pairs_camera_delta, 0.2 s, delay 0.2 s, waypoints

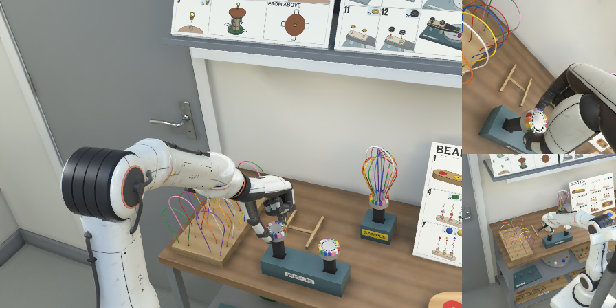R 112 186 1406, 36 84 41, 56 -55 62, 27, tips 21 33 177, 22 99 178, 9 64 89, -15 61 79, -31 60 72. Base. Camera 1098, -14 -81 -57

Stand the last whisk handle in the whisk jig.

position x=+1 y=+4 z=+3 rotation rx=+0.0 ry=+0.0 rz=+0.0 grip=-15 thumb thumb_x=+1 thumb_y=+12 thumb_z=-2 index index_x=+1 index_y=-12 index_z=-2 middle middle_x=+0 middle_y=+0 middle_z=+0 ring ring_x=+0 ring_y=+0 ring_z=+0 little little_x=+1 little_y=-1 little_z=+1 | base forward=+0 left=+0 turn_left=+0.0
